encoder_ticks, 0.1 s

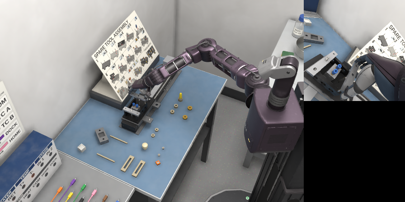R joints 80 64 -97 89 47 -58 71, 557 -389 997, -1 -5 -100, 87 -48 2, 81, tips 13 -8 104, 18 89 104, 3 88 105, -10 84 102, -24 84 88. Torso joints 772. Base. Camera 513 865 2391, -1 -66 -75, -100 4 -2
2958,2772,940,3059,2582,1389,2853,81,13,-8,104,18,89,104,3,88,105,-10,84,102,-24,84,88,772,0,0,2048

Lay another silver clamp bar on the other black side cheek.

2956,2776,940,3069,2578,1386,2860,69,13,9,106,17,80,106,4,80,106,-10,84,103,-24,84,87,772,0,0,2048
